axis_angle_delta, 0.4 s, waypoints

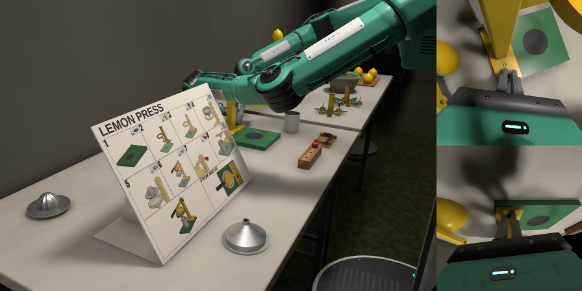R 646 -28 41, -7 51 -86, -99 -16 -1, 9. L 656 80 41, -29 -43 -86, -83 56 0, 8. Base. Camera 159 1221 500, 38 -84 -39, -91 -41 0

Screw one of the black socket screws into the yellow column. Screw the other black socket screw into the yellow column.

right position: -0.1 -0.3 0.1; rotation: 0.00 0.02 -1.00 25.7; gripper: 2.4
left position: 0.2 0.0 0.1; rotation: 0.00 0.00 -1.00 36.1; gripper: 2.2
